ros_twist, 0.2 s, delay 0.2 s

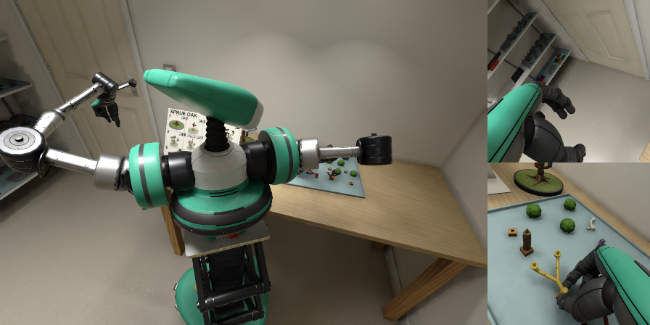R 288 -470 31, 0 34 -94, 100 0 0, 1, tips 15 35 124, 16 57 126, 6 44 69, -10 40 61, -21 39 55. L 475 368 331, 0 0 -100, -85 -53 0, 45, tips 15 -16 124, 24 -76 125, 6 -77 125, -10 -40 66, -21 -39 59. Base. Camera -513 91 835, 74 -23 -63, -28 -96 3

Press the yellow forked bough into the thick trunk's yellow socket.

right_twist: {linear: {x: 0.038, y: 0.023, z: 0.090}, angular: {x: 0.00, y: 0.00, z: 0.00}}
right_gripper: {position: 0.000}
right_thumb: {thumb_x: 0.000, thumb_y: 0.000, thumb_z: 0.000}
right_index: {index_x: 0.000, index_y: 0.000, index_z: 0.000}
right_middle: {middle_x: 0.000, middle_y: 0.001, middle_z: -0.012}
right_ring: {ring_x: 0.000, ring_y: 0.003, ring_z: -0.007}
right_little: {little_x: -0.001, little_y: 0.001, little_z: -0.005}
left_twist: {linear: {x: 0.000, y: 0.000, z: 0.000}, angular: {x: 0.00, y: 0.00, z: 0.00}}
left_gripper: {position: 0.046}
left_thumb: {thumb_x: 0.000, thumb_y: 0.000, thumb_z: 0.000}
left_index: {index_x: 0.000, index_y: 0.000, index_z: 0.000}
left_middle: {middle_x: 0.000, middle_y: 0.000, middle_z: 0.000}
left_ring: {ring_x: 0.000, ring_y: 0.000, ring_z: 0.000}
left_little: {little_x: 0.000, little_y: 0.000, little_z: 0.000}
cmd_vel: {linear: {x: 0.000, y: 0.000}, angular: {z: 0.00}}
